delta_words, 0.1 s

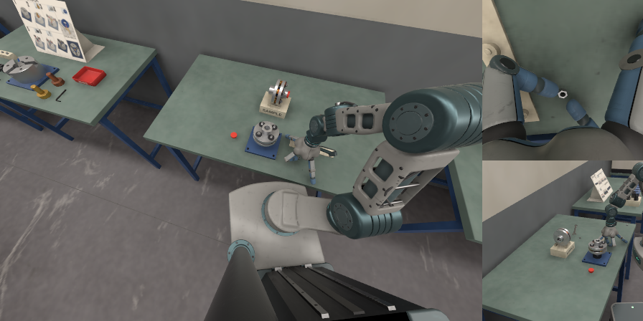R 272 692 328, 0 100 0, -94 0 -33, 23, tips 0 -21 127, 126 0 136, 0 21 127, -126 0 136. Base. Camera 685, 0 91 42, 100 0 0

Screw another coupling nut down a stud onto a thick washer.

R down 9 tipaway 0 close 1t500500500i500500500m500500500r500500500 B500500500
